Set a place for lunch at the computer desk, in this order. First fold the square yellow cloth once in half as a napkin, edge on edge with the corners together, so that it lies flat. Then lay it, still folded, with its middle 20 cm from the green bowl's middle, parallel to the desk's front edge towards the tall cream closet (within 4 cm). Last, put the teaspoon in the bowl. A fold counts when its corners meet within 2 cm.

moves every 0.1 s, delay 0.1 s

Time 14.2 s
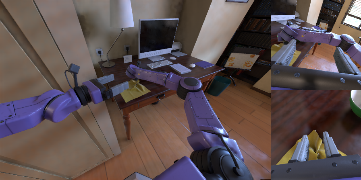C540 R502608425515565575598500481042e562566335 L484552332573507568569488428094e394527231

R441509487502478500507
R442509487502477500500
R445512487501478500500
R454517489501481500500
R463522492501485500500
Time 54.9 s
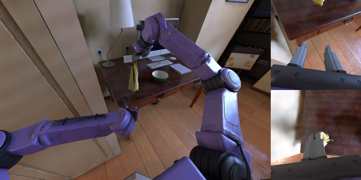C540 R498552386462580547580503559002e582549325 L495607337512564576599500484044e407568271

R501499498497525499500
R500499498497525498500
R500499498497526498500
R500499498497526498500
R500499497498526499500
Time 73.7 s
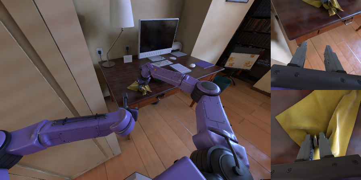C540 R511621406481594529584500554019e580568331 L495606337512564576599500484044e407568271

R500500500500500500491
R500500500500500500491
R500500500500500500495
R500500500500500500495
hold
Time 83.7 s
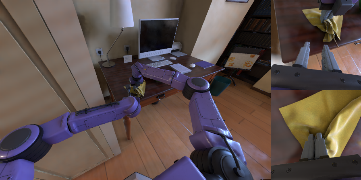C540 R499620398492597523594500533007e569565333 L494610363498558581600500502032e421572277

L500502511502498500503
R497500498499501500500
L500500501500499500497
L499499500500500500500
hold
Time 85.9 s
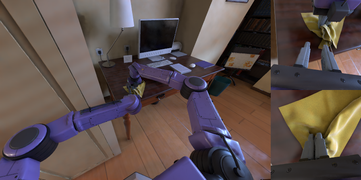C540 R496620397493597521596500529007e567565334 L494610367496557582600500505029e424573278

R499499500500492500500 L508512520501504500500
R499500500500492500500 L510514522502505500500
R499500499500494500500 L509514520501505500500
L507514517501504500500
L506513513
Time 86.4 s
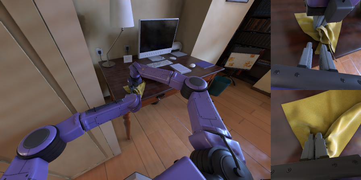C540 R496620397492597521593500538007e567565334 L497615374500556583600501500021e428578279

R500500500 L504513509501501499503
L504513507
L503513505
L502509504500500500495
hold
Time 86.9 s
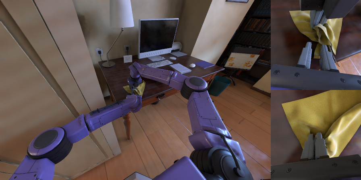C540 R496620397492597521592500538007e567565334 L498620378501555583600500498024e432582280

hold
hold
L500502500500500500494
hold
L499502500500500500496
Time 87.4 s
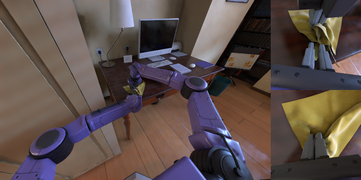C540 R496620397492597521592500538007e567565334 L499621378502555583600500498013e433582280

hold
L499503500499500500497
hold
L499503500499500500507
hold
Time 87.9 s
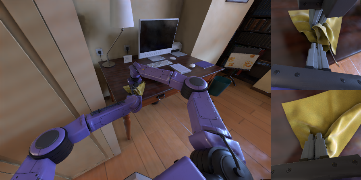C540 R496620397492597521592500538007e567565334 L499621378502555584600500498003e433582280

L500502500
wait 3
L500502500499500500503
L500502500499500500503
L500502500499500500495
hold
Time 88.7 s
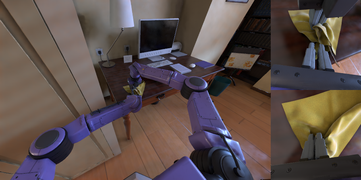C540 R496620397492597521592500538007e567565334 L499621378502555583600500498007e433582280

L499502500500500500497
hold
hold
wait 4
R499499503501500500500
R498499508502501501500 L500501500
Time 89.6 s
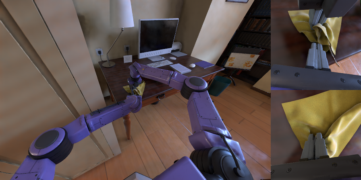C540 R496620397492597521592500538007e567565334 L499620378502555584600500497002e432582280

R496498512503502501500 L500500500
R496498515504504502500e494505502
R495497516505504502500
R496497517505504502500
R496497517505504502500
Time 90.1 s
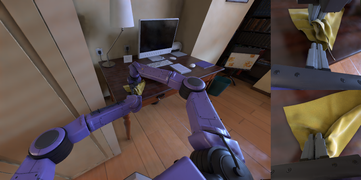C540 R495620401491596525593500535007e565566334 L499620378502555583600500498002e433582280

R496497517505504502500
R496497517506504502500
R496496517506504502500
R496497515
R497498510503502501500
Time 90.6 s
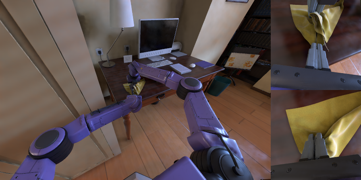C540 R493618408490594532595500530007e562566335 L499620378502555583600500498002e433582280

hold
L500500498499500500500
hold
hold
hold
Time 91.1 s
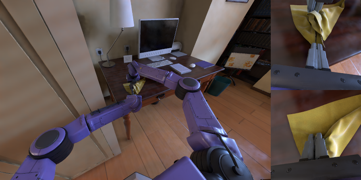C540 R493618409490594534596500528007e561567335 L498620379502555584600500498002e433582280

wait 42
R500498505502500500500
R499497508503500501500
R498496511504500501500
R497496513504500501500 L501501498
R497496514505500501500
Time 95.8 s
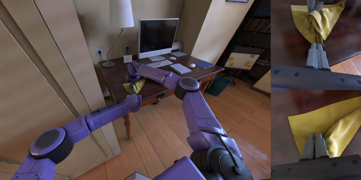C540 R492618411489593535596500528007e560567335 L498620379502555584600500498002e433582280

R497495515505499501500
R498495515506499501500
R498495515506499501500
hold
hold
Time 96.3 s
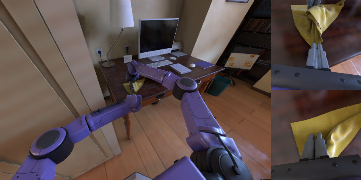C540 R491617415488591540596500528007e558567335 L498620379502554584600500498002e433582280

hold
R500498504
hold
hold
R500498503
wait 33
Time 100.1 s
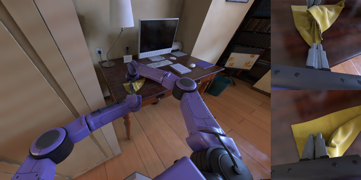C540 R491617416488590541596500528007e558567335 L498620379501554584600500498002e433582280

hold
hold
hold
hold
hold
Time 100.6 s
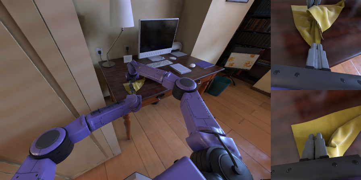C540 R491617416488590541596500528007e558567335 L498620379501554584600500498002e433582280

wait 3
R499497507503500500500
R498496511504500501500
R497495515505500501500
R497495515505500501500
R498496512
L501500496499500500500
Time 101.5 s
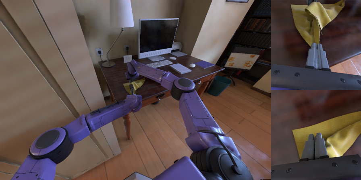C540 R490616420488589544596500527006e555568336 L498620379501555584600500498002e433582280

L502501496
hold
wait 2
R498497507503500501500
R497496511504500501500
R497495515506500501500
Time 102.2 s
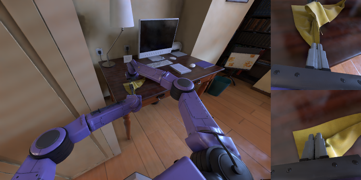C540 R490615421487588545596500527006e555568336 L498620379501554584600500499002e433582280

R497495515506500501500
R498495513
hold
hold
hold
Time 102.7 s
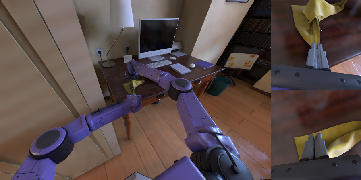C540 R488614424487586549596500526006e553568336 L498620379501554584600501499002e433582280

hold
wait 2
R499497507503500501500
R498496511504500501500
R497495514505500501500
R496495515505500501500
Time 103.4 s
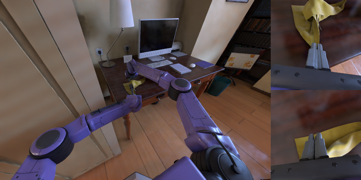C540 R488614426486585551597500526006e551568336 L498620379501554584600500499002e433582280

R497496512
hold
R500498505503500500500
R500498504
hold
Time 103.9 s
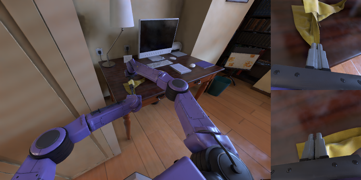C540 R487613429486584553597500526006e549569336 L498620379501554584600501499002e433582280

hold
hold
R499497507503500501490
R498496511504500501500
R497495515505500501500
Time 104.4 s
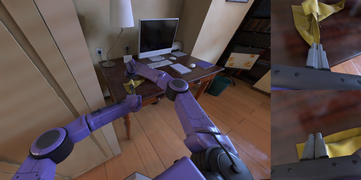C540 R487613429486583554597500526006e549569336 L498620379501554584600501499002e433582280

R497494516506500501500
R498495514
hold
hold
hold
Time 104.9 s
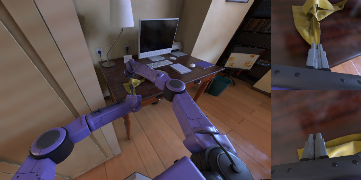C540 R486612433485581557597500525006e546570335 L498620379501554584600501499002e433582280

hold
hold
hold
R499498503
R499498505502500500500
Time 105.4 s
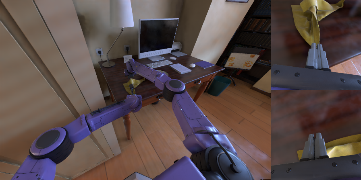C540 R486612433485580558597500525006e546570335 L498620379501554584600500498002e433582280

hold
hold
hold
hold
hold
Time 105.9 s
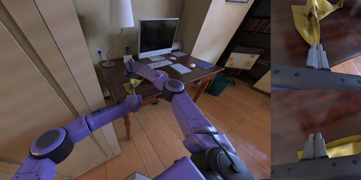C540 R486612434485580558597500525006e545570335 L498620379501554584600501499002e433582280

hold
hold
hold
hold
hold
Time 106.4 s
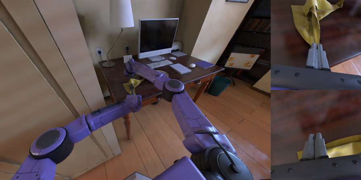C540 R486612434485580558597500525006e545570335 L498620379501554584600501499002e433582280

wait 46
R504498505502502501500 L501501494
R508498508503504501500 L499501492
R512498510503506500500 L497500491
R513497511504507500500 L497501490
R514497512504507500500 L497501490
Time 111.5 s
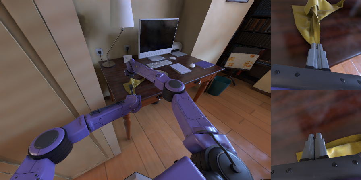C540 R487612435487580559598501521006e545570335 L497620379501554584600500499002e432582280

R515497512504507500500 L497501489
R516496513505508500500 L497502488
R516496514505508500500 L497502487
R515497513505508500500 L496502488
R515496514505507499500 L496502487
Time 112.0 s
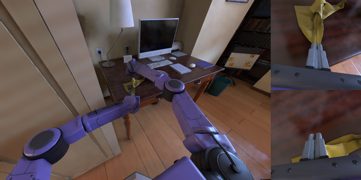C540 R492612437493578562599501511006e546570335 L495620377501553585600500498002e429582279

R516497514504507499500 L497501487
R514498511503507500500 L496500490
R510500507502505500500 L496499494
hold
hold
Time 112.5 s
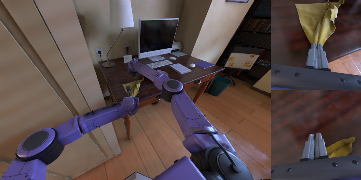C540 R498611442499576565600500501006e544570335 L494620373502555583600500498002e425581278

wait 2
R500500500
hold
R503496502501501500500 L498500499
R506490504502501500500 L496499498500499500500
R510485506503502500500 L494499497500498500500
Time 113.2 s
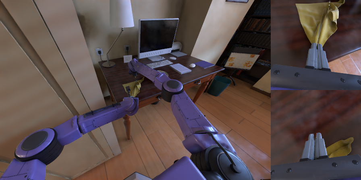C540 R499611442500575566600500500005e544570335 L493620373502555583600500498002e425581278

R512481507503502500500 L492499497500497500500
R513480507504502500500 L492500496500496500500
R513480508504503500500 L492500496
R513480508 L492500496500496500500
R513480508503503499500 L492500496
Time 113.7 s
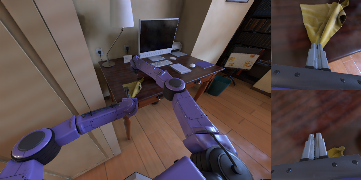C540 R503604445502573569600500497005e546568335 L490620372498555583600500502002e423580278

R510483506503502499500 L493500497499497500500
hold
R504495502
hold
hold
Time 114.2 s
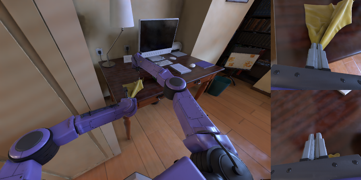C540 R506599447504571571600500494006e546566335 L489620371496556583600500505002e422579278

hold
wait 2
R506499500500504500500 L500500498500499500500
R512497501500507500500 L500500497
R518496501500511500500 L501500496500498500500
R522495502500514500500 L500500496
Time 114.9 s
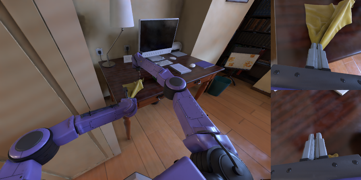C540 R509598447508571570599500489005e545565335 L489620371495556583600500506002e423579278

R523495501500515500500 L501500496500498500500
R524495501500515500500 L500500496500498500500
R522495500500513500500 L500500496500498500500
R521495500500511500500 L500500496500497500500
R520495499500509500500 L501500495
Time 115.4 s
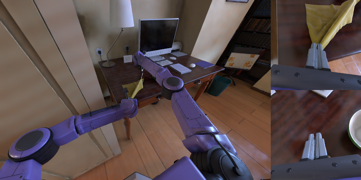C540 R517597447520571568596500472006e543565335 L489620369493556583600500508002e423579278

R519496499500508499500 L501500495500497500500
R519496498500508499500 L501500495
R519496498500508500500 L500500496500498500500
R519496497500508500500
R519496497500508500500
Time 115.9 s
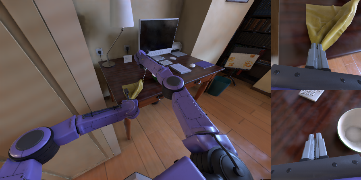C540 R524595447527571565592500461006e543564334 L489620368491556583599500511002e424578278

R519496497500507500500
R518495497500507500500
R518495497500506500500
R517496497500506500500
R517497496500505500500
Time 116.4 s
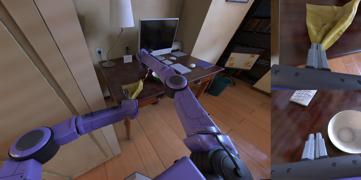C540 R532594446533571562588500453006e546563335 L489620368491556583599500512002e424578278

R517496497500505500500
R517496497500504500500
R517496497500504500500
R516496496500504500500
R517496496500505500500
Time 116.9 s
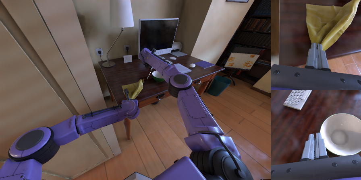C540 R539592445537571560585500447006e551561335 L489620368491556583599500512002e424578278

R517496496500505500500
R517496497500505500500
R517496497500504500500
R516497497500504500500
R511498497
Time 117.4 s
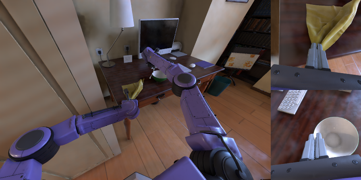C540 R545591443541571558582500443005e554560334 L489620368491556583599500512002e424578278

hold
R502499499
hold
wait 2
R501488500499499500500
R504477500
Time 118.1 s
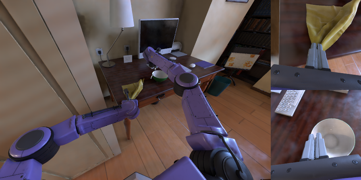C540 R547590443542571557581500441006e556560334 L489620368491556583599500512002e424578278

R514470500498497501500
R526470500498496501500 L500499499
R541479501498495501500
R552488502499494501500
R558495502499494501500
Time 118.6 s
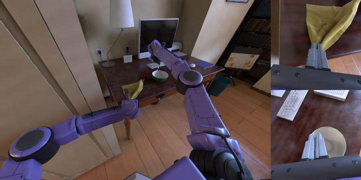C540 R555581443538572557583500445006e558556333 L489620368491556583599500512002e424578278

R560498501499493501500
R560502500498493502500
R560505500499493501500 L500500500
R559510501499493501500
R557514501500493500500
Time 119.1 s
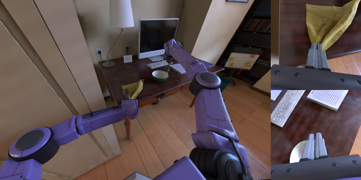C540 R581582444531574559588500453006e576557330 L489620368491556583599500512002e424578278

R555519501500493500500
R552522500500493500500
R543528500500494500500
R531532500
R518536500
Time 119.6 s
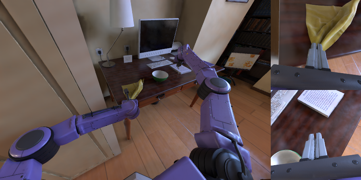C540 R598589444526574561592500461005e583561328 L489620368491556583599500512002e424578278

R509538501
R505535502501499500500
R503531505
R504526507
R504524509501500500500
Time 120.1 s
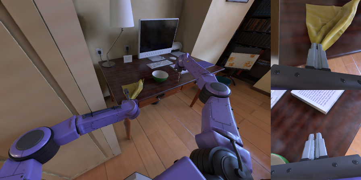C540 R602603445525574562593500462005e587567327 L489620368491556583599500512002e424578278

R503522510
R503521510501500499500
R503520508501500499500
R503519507
R502518506502500499500
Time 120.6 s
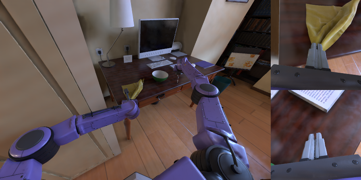C540 R603611449526573563593500462006e581571330 L489620368491556583599500512002e424578278

R502519506
R503519506
R502518505
R502513504
R501508503501500499537
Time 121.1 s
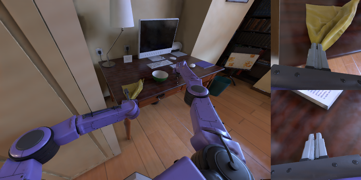C540 R604618450526573563593500462005e574576333 L489620368491556583599500512002e424578278

R501504502
R501502501501500500500
hold
hold
hold
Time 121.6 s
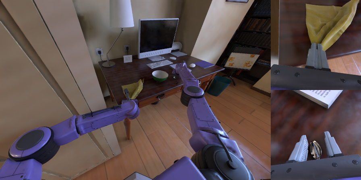C540 R604620451526572564593500462042e571578334 L489620368491556583599500512002e424578278

R500489500e508494498
R500478500e511488497
R499468499e517484495 Le501503501
R498464496
R493463490500497500500
R489464483500494500500
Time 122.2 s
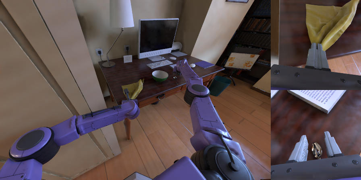C540 R604612451526572564593500462042e575574333 L489620368490556583599500512002e424579278

R484465475500491500500
R479465467500489500500
R472465462500488500503
R465467459500486500500
R458473458500485500492
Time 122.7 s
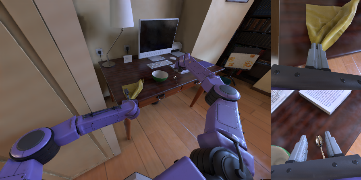C540 R598598442520572567596500472045e595567322 L489620368491556583599500512002e424579278

R451481459499483500500
R445488460499482500497
R441494461499482501500
R439497461499482501496
R438500461499482500500
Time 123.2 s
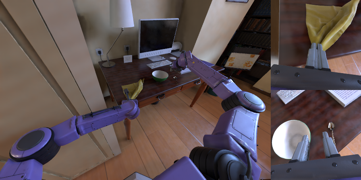C540 R580591426505571570600499493034e607569311 L489620368491556583599500512002e424579278

R438501462499482500497
R437503463499482500500
R436506466499482500500
R435510469500482501500
R434515474500482501500
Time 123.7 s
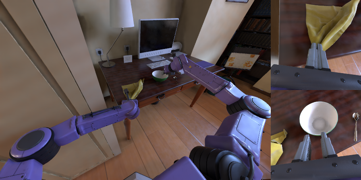C540 R556591412489572569599499516027e610570308 L489620368491556583599500512002e424579278

R434521479500482501500
R435525483500483501503
R436527487501484500500e485498517
R443525490501486501497e484499517
R453522492501488501500e486502515
